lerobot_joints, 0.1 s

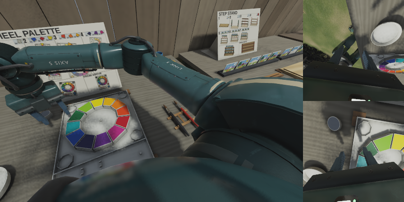R joints 92 1 -85 71 -92 92 64, 494 63 54, 5 3 -100, 9 -100 -3, 55. L joints 143 78 -124 116 -51 109 91, 286 326 156, -32 -20 -93, 73 -68 -10, 58. Torso joints 268. Base. Head -39 46. Camera 92 -51 377, 54 -44 -72, -63 -78 0
{"right_j1.pos": 91.9, "right_j2.pos": 1.4, "right_j3.pos": -85.4, "right_j4.pos": 71.0, "right_j5.pos": -91.9, "right_j6.pos": 92.2, "right_j7.pos": 64.2, "right_grip.pos": 50, "left_j1.pos": 143.4, "left_j2.pos": 77.9, "left_j3.pos": -124.3, "left_j4.pos": 116.4, "left_j5.pos": -51.0, "left_j6.pos": 108.7, "left_j7.pos": 91.0, "left_grip.pos": 53, "t1.pos": 268.2, "forward.pos": 0.0, "left.pos": 0.0, "turn_left.pos": 0.0, "pan.pos": -39.0, "tilt.pos": 45.8}

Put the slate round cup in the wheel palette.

{"right_j1.pos": 92.0, "right_j2.pos": -1.6, "right_j3.pos": -85.6, "right_j4.pos": 64.5, "right_j5.pos": -92.9, "right_j6.pos": 90.3, "right_j7.pos": 52.2, "right_grip.pos": 50, "left_j1.pos": 143.4, "left_j2.pos": 77.9, "left_j3.pos": -124.3, "left_j4.pos": 116.3, "left_j5.pos": -51.0, "left_j6.pos": 108.7, "left_j7.pos": 91.0, "left_grip.pos": 53, "t1.pos": 268.2, "forward.pos": 0.0, "left.pos": -0.1, "turn_left.pos": 0.0, "pan.pos": -38.9, "tilt.pos": 45.7}
